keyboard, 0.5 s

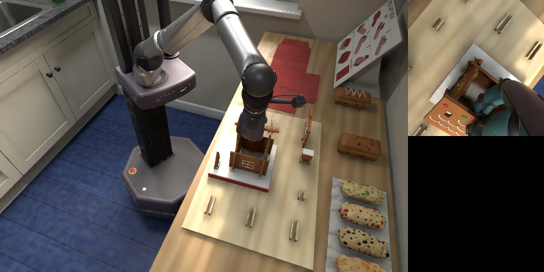R 161 601 575, 23 69 69, -22 72 -65, 0, tips 16 39 123, 25 53 125, 7 54 125, -10 43 56, -22 42 51. Base. Camera 1612, -1 74 67, 100 1 0

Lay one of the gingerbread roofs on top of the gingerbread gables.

> f6 s3 k1 j2
